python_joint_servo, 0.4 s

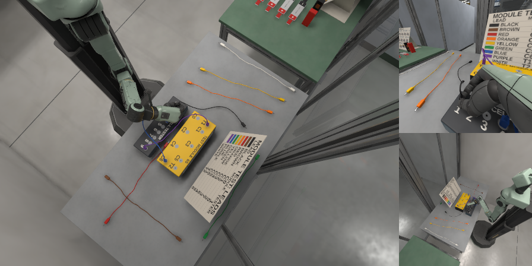R joints 26 -10 130 52 -102 -9, 411 60 82, -16 59 -79, 96 28 1, 0, tips 22 43 148, 22 69 150, 8 54 75, -14 52 67. Torso joints 656. Base. Camera 761 -192 1289, -14 17 -98, 76 65 0
arm.servo_j([0.447, -0.166, 2.262, 0.901, -1.777, -0.164])
arm.gripper.move(0.000)
arm.move_thumb(0.022, 0.043, 0.148)
arm.move_index(0.022, 0.069, 0.150)
arm.move_middle(0.008, 0.054, 0.075)
arm.move_ring(-0.014, 0.052, 0.067)
torso.move(0.656)
base.move(0.000, 0.000, 0.000)

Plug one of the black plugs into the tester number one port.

arm.servo_j([0.444, -0.159, 2.276, 0.896, -1.795, -0.144])
arm.move_thumb(0.025, 0.077, 0.133)
arm.move_index(0.029, 0.034, 0.132)
arm.move_ring(-0.014, 0.051, 0.067)
